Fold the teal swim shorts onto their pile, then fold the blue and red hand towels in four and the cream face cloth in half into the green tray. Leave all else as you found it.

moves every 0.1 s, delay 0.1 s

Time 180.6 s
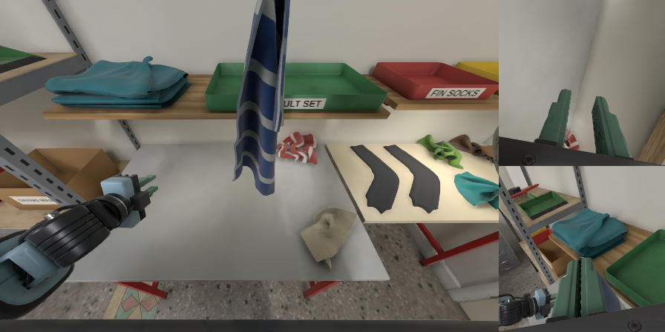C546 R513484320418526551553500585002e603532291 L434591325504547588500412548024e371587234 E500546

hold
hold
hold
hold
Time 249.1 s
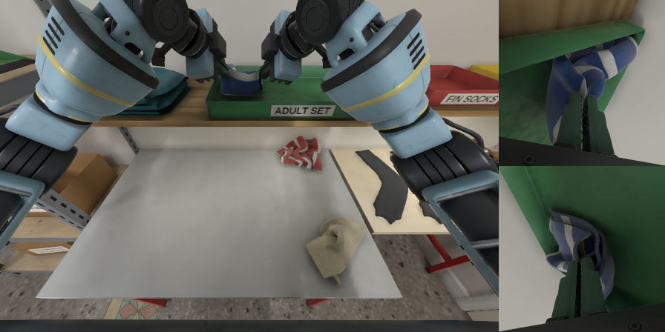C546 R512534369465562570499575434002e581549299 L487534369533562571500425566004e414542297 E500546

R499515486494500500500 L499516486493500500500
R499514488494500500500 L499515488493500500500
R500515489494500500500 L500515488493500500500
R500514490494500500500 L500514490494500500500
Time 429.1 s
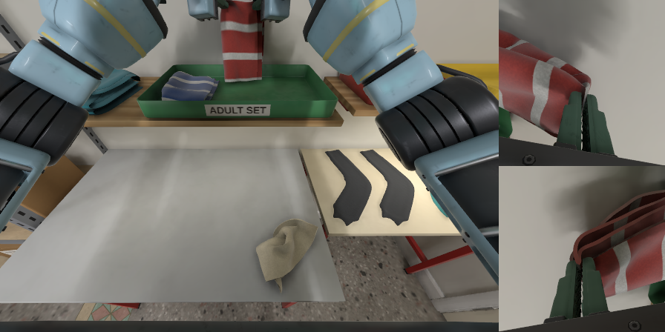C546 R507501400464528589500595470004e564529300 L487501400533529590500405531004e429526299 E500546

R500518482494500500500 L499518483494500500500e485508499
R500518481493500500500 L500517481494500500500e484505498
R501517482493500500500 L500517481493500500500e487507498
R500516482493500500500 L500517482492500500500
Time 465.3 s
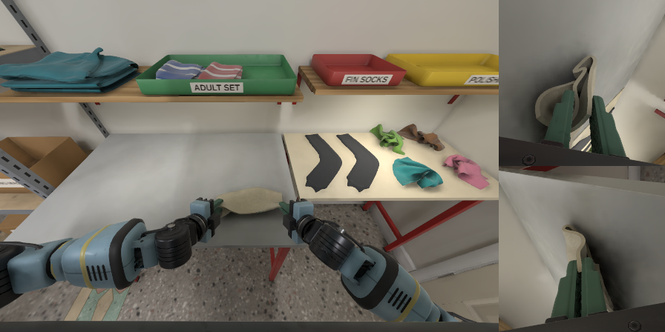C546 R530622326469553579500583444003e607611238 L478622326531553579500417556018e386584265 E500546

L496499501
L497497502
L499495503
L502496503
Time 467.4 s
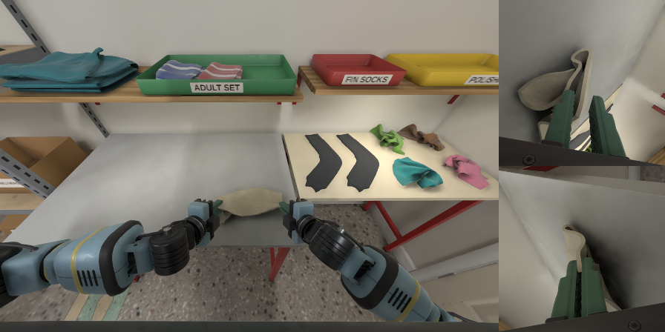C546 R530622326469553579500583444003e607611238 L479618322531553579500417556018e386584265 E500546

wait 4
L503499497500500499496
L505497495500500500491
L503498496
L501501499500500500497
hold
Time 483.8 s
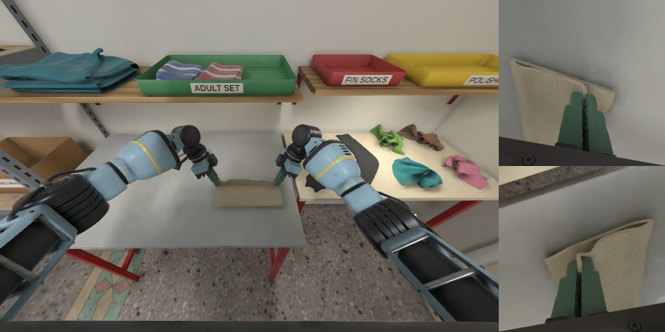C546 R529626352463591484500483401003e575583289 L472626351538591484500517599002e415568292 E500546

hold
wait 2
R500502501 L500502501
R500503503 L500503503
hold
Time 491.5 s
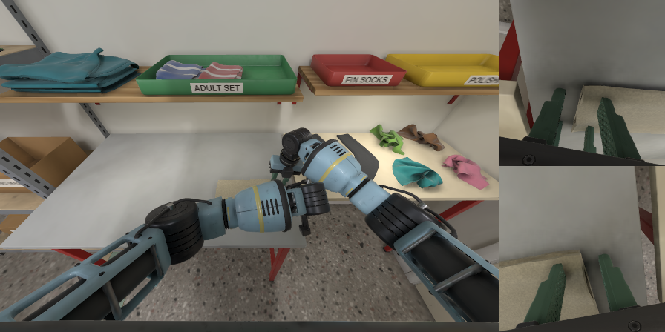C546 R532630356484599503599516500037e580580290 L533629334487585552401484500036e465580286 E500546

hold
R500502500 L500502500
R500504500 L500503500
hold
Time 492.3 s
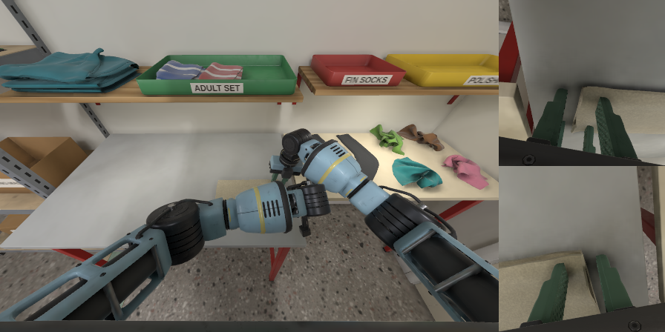C546 R531631357483599504599517500028e580580290 L533630334486584552401483500027e466581286 E500546

R497502500500500504495 L495502500499500504495
R496503500500500504500 L495502501500500505500
R496502500500500504493 L495502501500499505496
R496503500500500505500 L495502501499499505500
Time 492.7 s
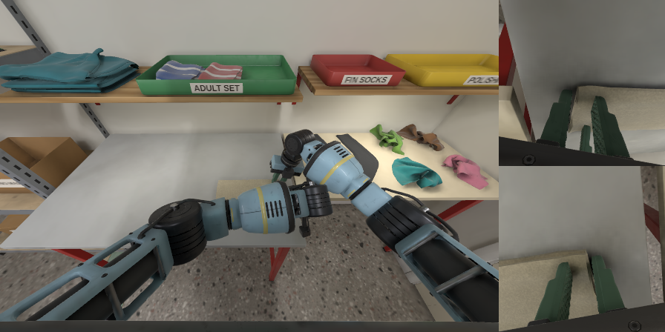C546 R530631357477597504597523500017e581581289 L532630334481583552403478500019e467580286 E500546

R497502500500500505496 L495502501499500505492
R497502500500500504500 L495502501500500505500
R496502500500500503495 L496501501500500504497
R496502500 L495501501
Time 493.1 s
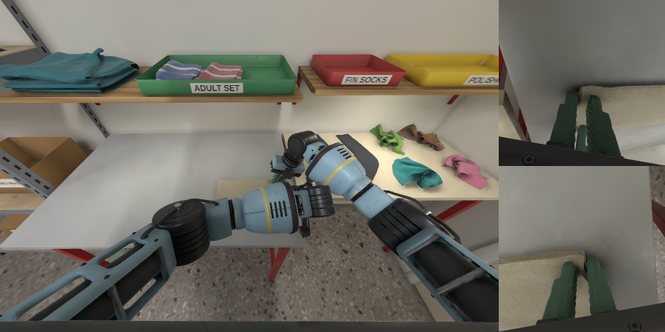C546 R529630357472596504596528500009e582582288 L530630334476582552404472500010e469579285 E500546

R496502500500500500497 L496501500500500500496
R496501500 L497500500
R497502500
L498503501
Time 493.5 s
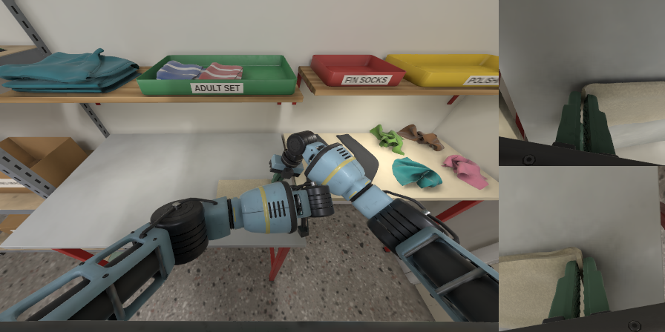C546 R528630357471596504596529500006e582583288 L529629334475581552404471500005e469579286 E500546

hold
R499503501500500500490 L499503501499500500490
hold
hold
R501504501499500500500
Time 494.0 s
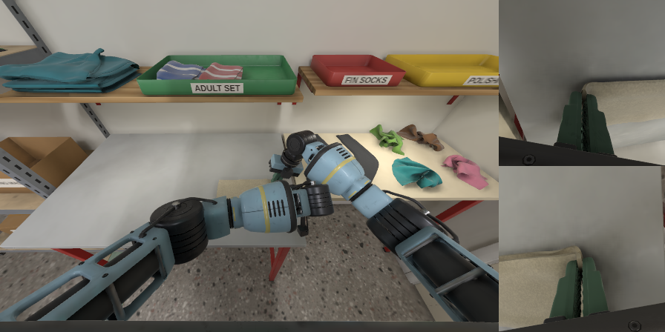C546 R528629357471596504596529500005e582583288 L529628335475581552404470500003e468579286 E500546

hold
R500504501
hold
hold
R498499499 L497499499e495497504
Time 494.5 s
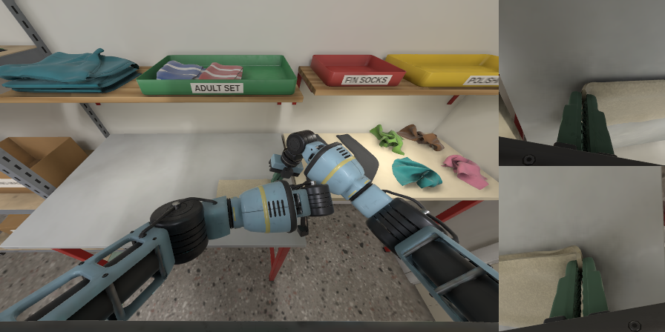C546 R528629357470595503596530500005e582582288 L529628335475581552404470500003e468579286 E500546

R495492497 L494492497
R493487497 L492487496
R491483496 L492483495
R491483495 L492483495
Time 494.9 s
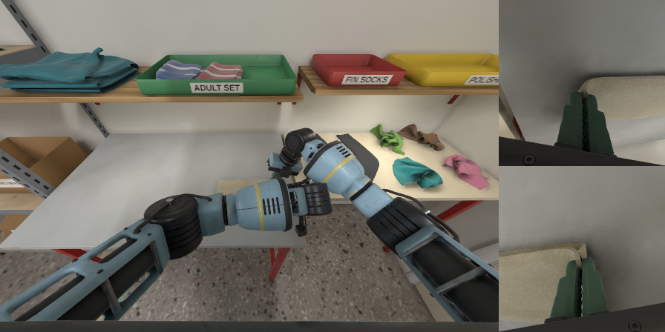C546 R526626355471596503596529500004e582582288 L526625333475582552404471501003e465578288 E500546

R493486496 L493486496
R496492498 L496492498
hold
hold
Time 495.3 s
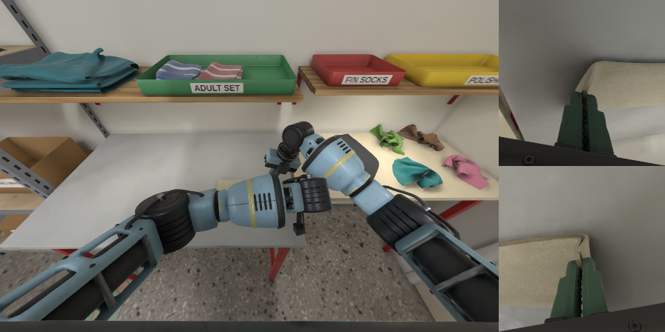C546 R523621353471596503596529500004e581580289 L524620331476582552404471500003e461577289 E500546

hold
hold
R498493499500502500500 L496493498500502501500
R495485498500504500500 L492486497500503501500
R493481497501504500500 L490483497500504500500
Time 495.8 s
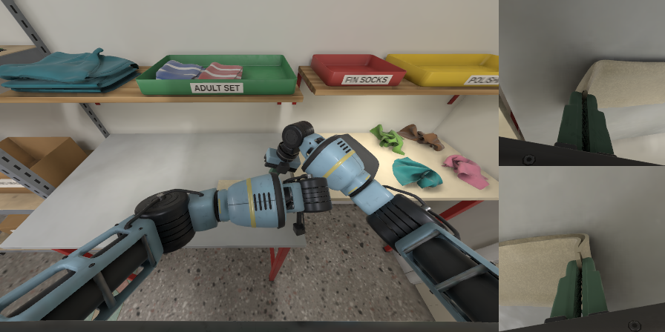C546 R522619353471596503596529498004e581580289 L523618331476582552404470502003e460576290 E500546

R493482497500504500500 L491484497500505500500
R494481497500505500500 L490483497500505500500
R494481497500506500500 L489481497500505500500e484491507
R494480497500506500500 L489480498500506500500e483488508
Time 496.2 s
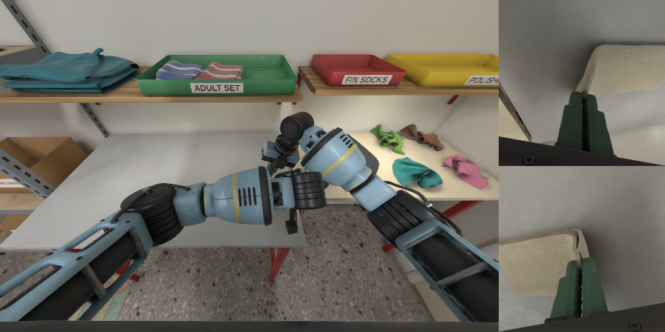C546 R520611352471596506595529492004e581578290 L519611330479582554405471508003e454575292 E500546

R494479497500507500500 L488480498499507501500e482484509
R494478496500509500500 L488478498499509501500e478479510
R494477496500511500500 L487477498500510500500e475474510
R494476496500512500500 L486476498500511500500e473468510
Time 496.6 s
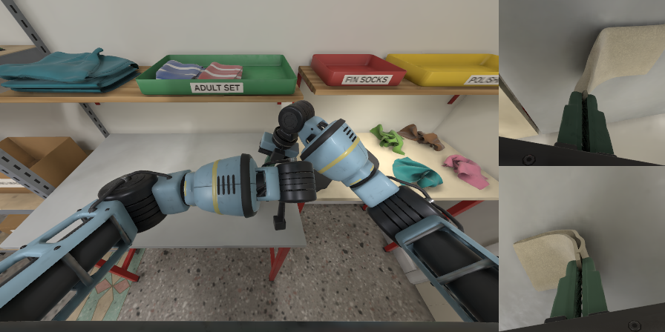C546 R517602350472596509594529482004e580576292 L514601329485582556406470518003e446567296 E500546

R494477496500512500500 L486476498500512500500e472465508
R495477496500512500500 L487476498499512500500e473472505
R496476496500512500500e500486506 L487476499499512500500e474481501
R498477496500513500500e505482506 L488478500500513500500e475487499
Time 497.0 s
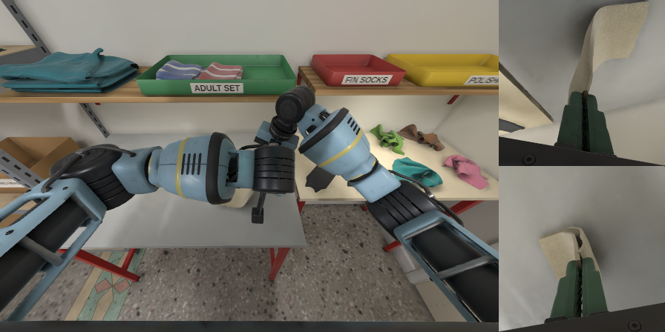C546 R515591349474595514589530466004e579573293 L508591328495581558411470534003e434554299 E500546

R500477497501513501500e508481505 L490478500501513500500e476487498
R500481495501513501500e509483504 L491481500502513501500
R500481495502513501500e508482504 L491482502503513501500
R501482495503514501500e509483503 L491483503503514501500
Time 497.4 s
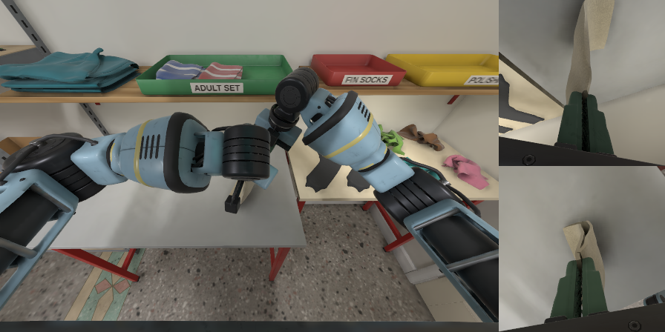C546 R514582347477595520581531450004e582565295 L503582327506581559419469550003e424548299 E500546

R501482495503514501500e506486502 L491484503503514501500
R501483495503514501500e504486502 L492484503503514501500
R501482496503514501500e505483502 L492484503503514501500e480500494
R501482496503514501500e505478503 L493484504503514501500
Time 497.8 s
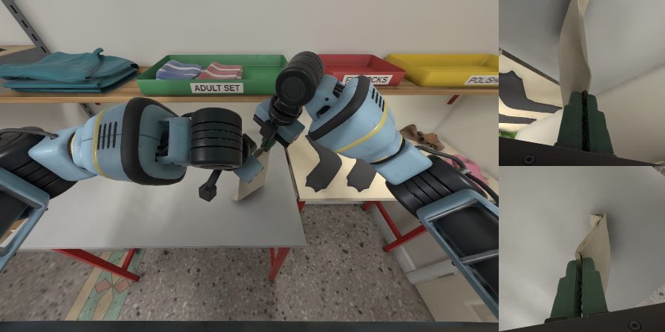C546 R514574344480594529568534436004e585559296 L499575329517578560432465564003e414545297 E500546

R501482496503514501500e506477502 L494484505503514501500
R502480497504514501500e503476502 L495481505503515501500
R502479499504514501500e501477502 L496480505503515501500
R501478499505513503500e501482501 L496478506505513502500
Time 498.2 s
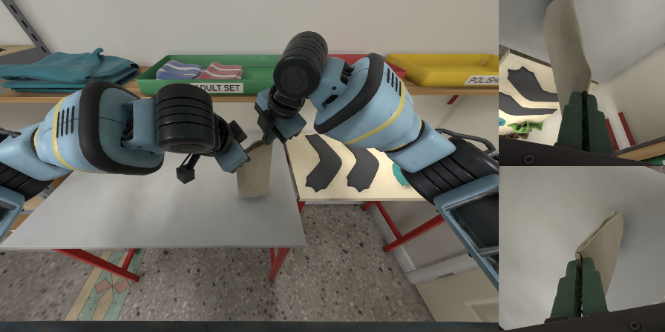C546 R515566343486592537553539425004e587549297 L496567330529576559448461576003e406543294 E500546

R501476500506510505500e502488500 L497476507507511504500
R501473500508508507500e505491499 L498473508509510505500
R502472501508508508500 L499471508509509505500
R501471501508508508500 L499470509509509505500
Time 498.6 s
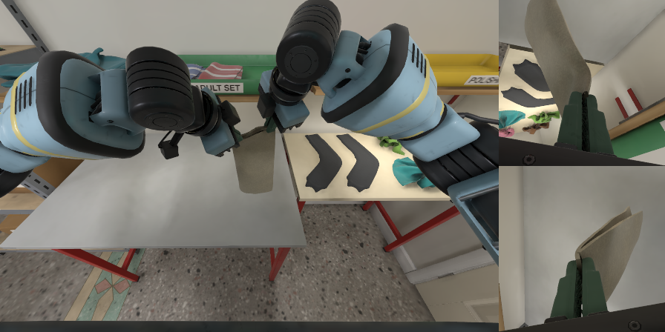C546 R515555342487587548537549421004e588542297 L495556333535572560464451579003e402538292 E500546

R501470501509508507500 L498469511509509505500
R501469501509507507500 L498467512510509505500
R501468501508507508500 L499467511510509505500
R501469501508507508500 L499467510509508506500
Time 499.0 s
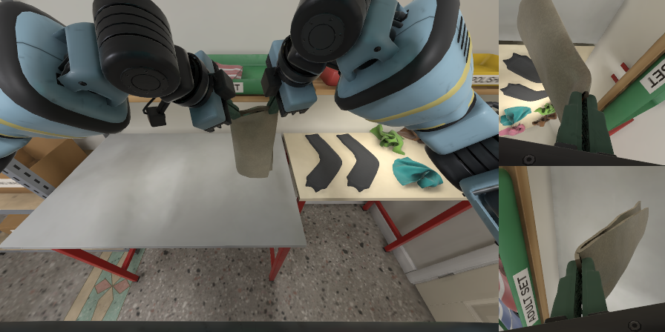C546 R516542343483578560522562425004e589538297 L495543338539566565478438576003e401532291 E500546

R501469502509507507500 L499467510509508506500
R501469502509508507500 L499467510509509505500
R501469502508507507500 L500468509509508504500e501485497
R501470502509505505500 L500469508509506503500
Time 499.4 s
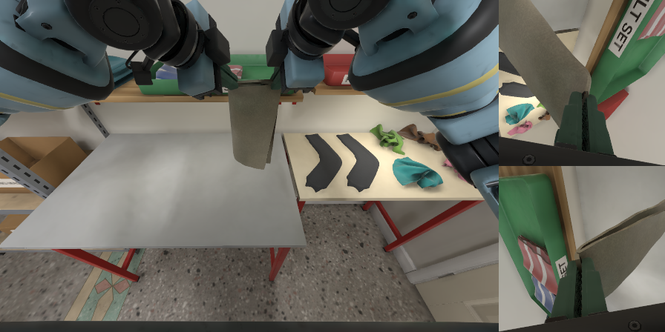C546 R516528343482568571507573432003e589534297 L494528342542560568494428569003e402526290 E500546

R501471502509503502500 L500470506510503502500
R501471502509501501500 L499471506510501501500
R501472502509500500500 L499472506510500501500
R502472503510500500500 L500472506510500500500
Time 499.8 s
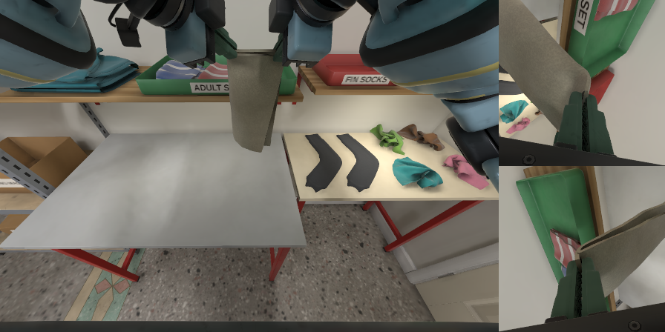C546 R517515344483558580500581441003e588528296 L494515345544552573500419558003e403521289 E500546

R502473504510500500500 L500473506509499500500
R502473505509500500500 L500473505509499500500
R502474504509501500500 L499473505509499500500
R501474504509500500500 L499474505509500500500e501490497
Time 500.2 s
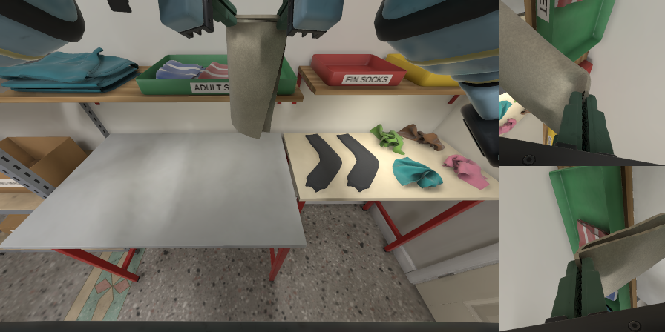C546 R517503346482546587500588453003e588524295 L495503347544542579500411546003e404517289 E500546

R501475505508500500500 L499475505508500500500
R501475505508500500500 L499475504508499500500
R501476505508500500500 L500476504508499500500
R501478504508500500500 L500477504508499500500
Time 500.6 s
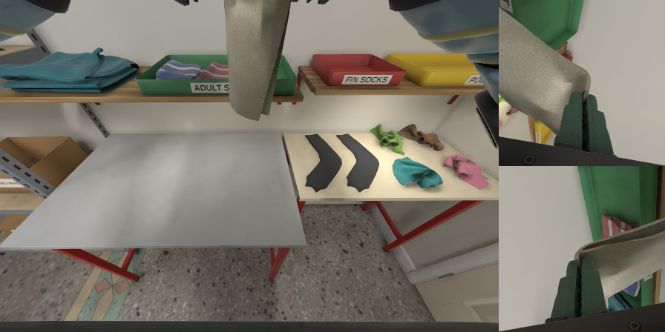C546 R517492348482535592500593464003e588520295 L495492349545532584500407535003e405513288 E500546

R501477504508500500500 L500478504508500500500
R501479505507500499500 L500478503507500500500
R501480505507500499500e500491497 L500479502507500500500
R501480505507500500500e500491497 L500480502507499500500
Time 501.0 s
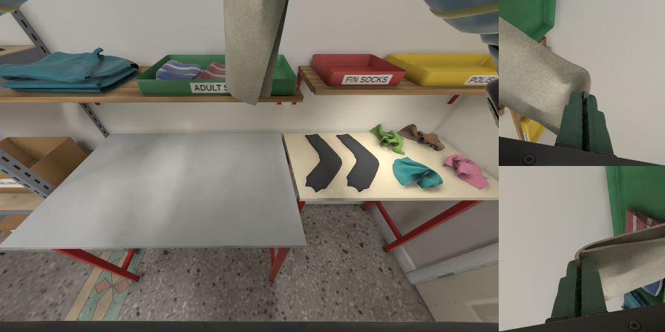C546 R518482349482525595500597475003e587516294 L495482351545523587500403525003e407511288 E500546

R501482504506500500500 L501483502506499500500
R500489502 L501489501
R500497501
R500500500501500500500 L499500500501500500500
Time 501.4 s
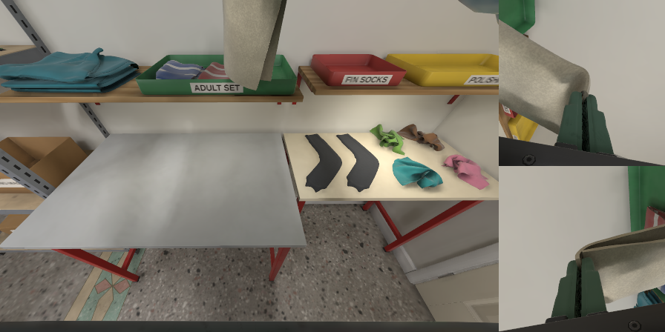C546 R518475351483518597500598482003e587513293 L495475351544516588500402518003e408509288 E500546

hold
L500500500
hold
hold
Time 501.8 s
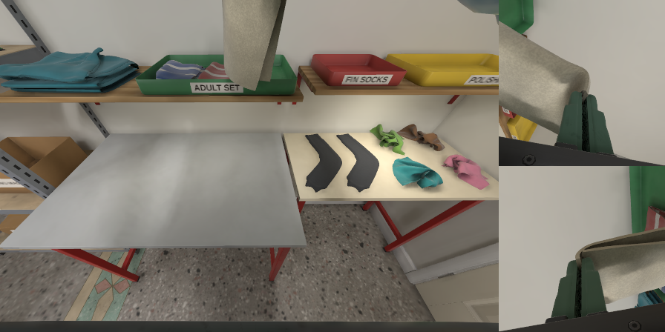C546 R518475351482517597500598483003e587514293 L495475351544515588500401517003e408509288 E500546

hold
hold
hold
hold
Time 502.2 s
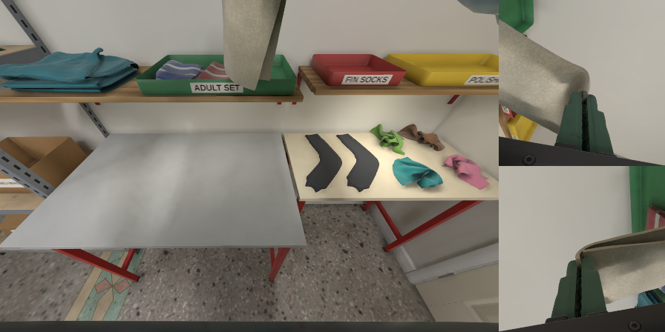C546 R518475351483517597500598483003e587514293 L495475351544515588500401517003e408509287 E500546

hold
hold
B501500500
B508497500
B521493500
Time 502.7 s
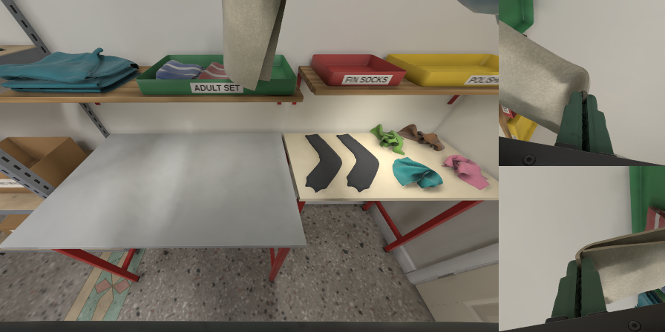C546 R518475351483517597500598483003e587514293 L495475351544515589500401517003e408509288 E500546

B536488500
B547484500
B552482500
B551483499
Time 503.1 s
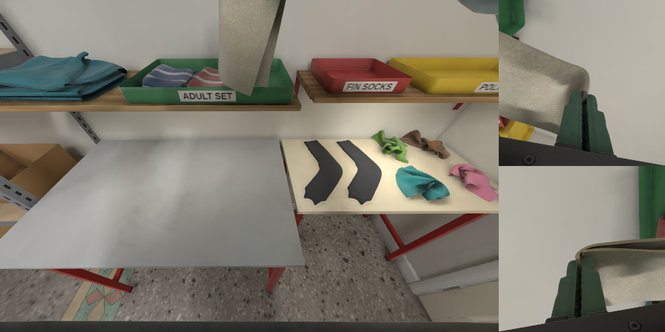C546 R518475351483517597500598482003e586514290 L495475351544516588500402517003e407509284 E500546

B545485499
B535488500
B522493500
hold
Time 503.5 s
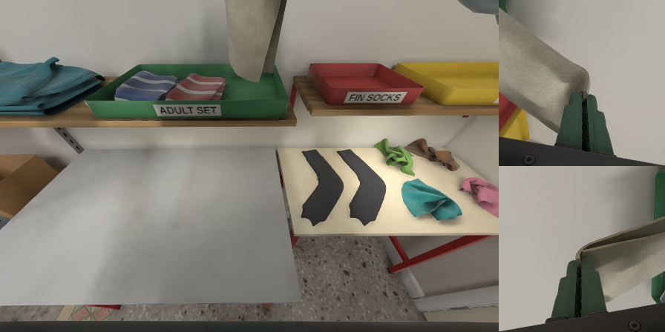C546 R518476351482517597500598482003e587513291 L495475351544516588500402518003e408509285 E500546

hold
hold
hold
hold
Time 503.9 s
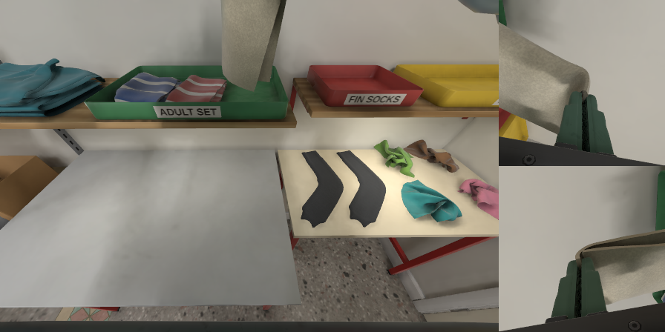C546 R518475351483517597500599483003e588514294 L495475351544515589500401517003e409509288 E500546

hold
hold
hold
hold
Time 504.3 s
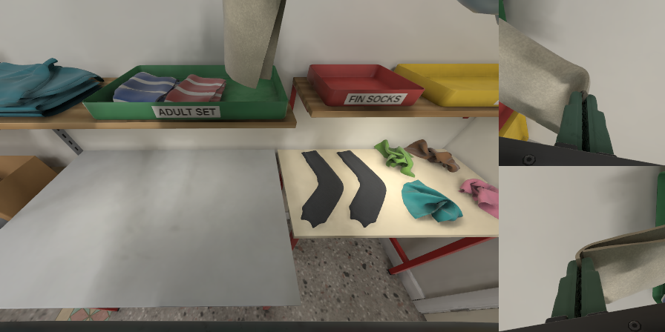C546 R518475351482517597500598483003e587514293 L495475351544515588500401517003e408509288 E500546

hold
hold
hold
hold
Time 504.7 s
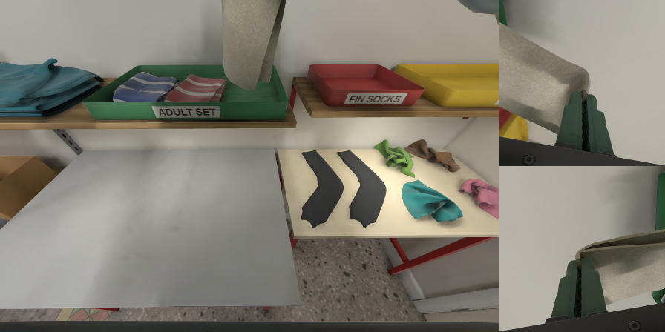C546 R518475351483517597500598483003e587514293 L495475351544516588500401517003e408509287 E500546

hold
hold
hold
hold
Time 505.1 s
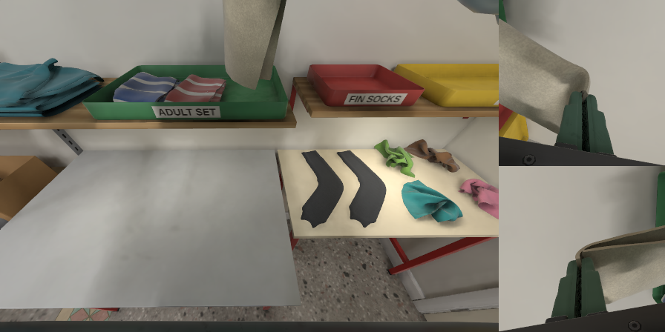C546 R518475351483517597500598483003e587514293 L495475351544516588500401517003e408509287 E500546

hold
hold
hold
hold
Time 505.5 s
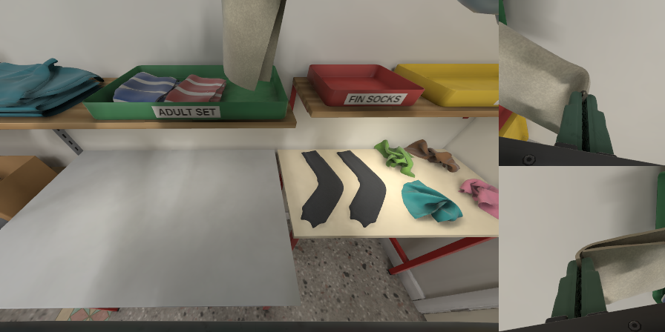C546 R518475351483517597500598483003e587514293 L495475351544515588500401517003e408509288 E500546

hold
hold
hold
hold
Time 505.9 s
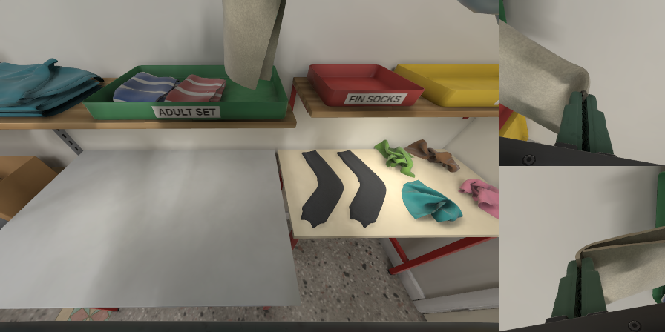C546 R518475351483517597500598483003e587514293 L495475351544515588500401517003e408509288 E500546

hold
hold
hold
hold
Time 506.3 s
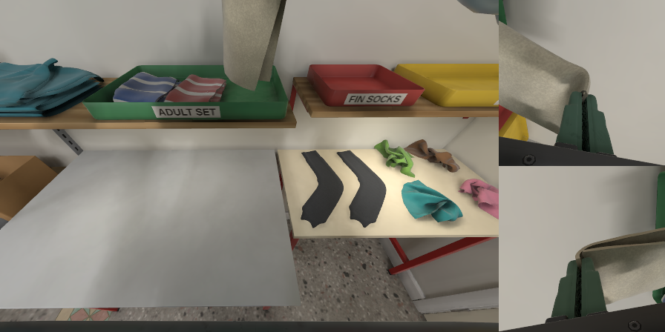C546 R518475351483517597500598483003e587514293 L495475351544515588500401517003e408509288 E500546

hold
hold
hold
hold
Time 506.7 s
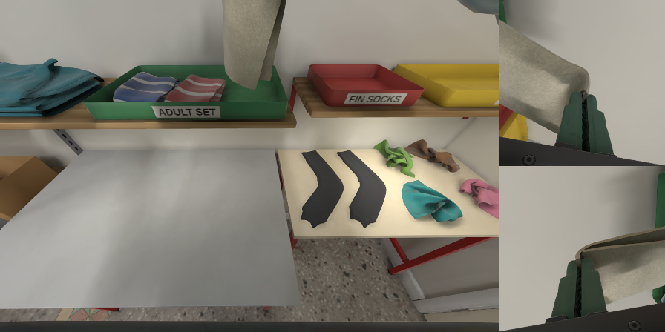C546 R518475351483517597500598483003e587514293 L495475351544515588500401517003e408509288 E500546

hold
hold
hold
hold
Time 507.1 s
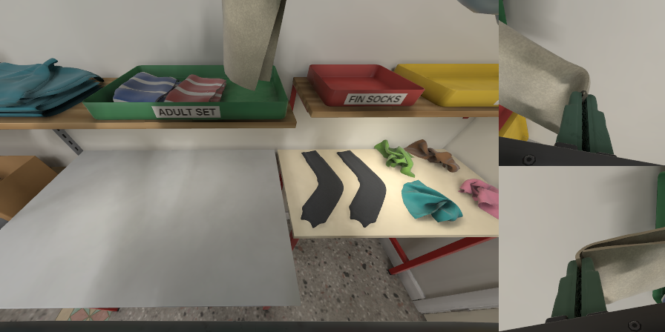C546 R518475351483517597500598483003e587514293 L495475351544515588500401517003e408509288 E500546

hold
hold
hold
hold
